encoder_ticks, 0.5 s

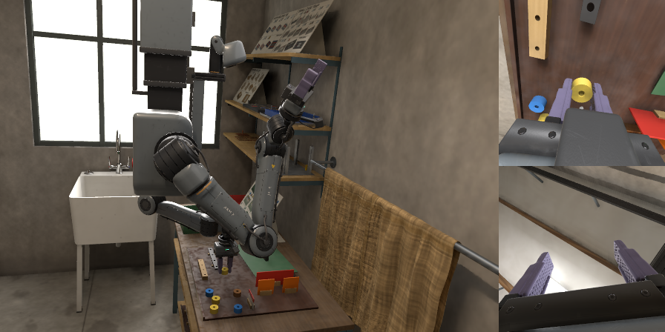R joints 42 7 -21 136 49 -5 -39, 395 -308 923, 26 -46 85, 53 80 27, 94. L joints -20 10 -32 110 44 -87 85, 260 147 68, 0 -1 -100, 99 12 0, 31. Torso joints 626. Base. Camera 25 -1283 914, 20 95 -25, 98 -19 8
2523,2129,1807,3590,2605,1987,1600,94,1816,2157,1690,3302,2552,1064,3020,31,626,0,0,2048

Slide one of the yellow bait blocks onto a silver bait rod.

2524,2129,1807,3590,2605,1988,1600,94,1790,2062,1994,3325,2460,1032,2795,1,626,0,0,2048
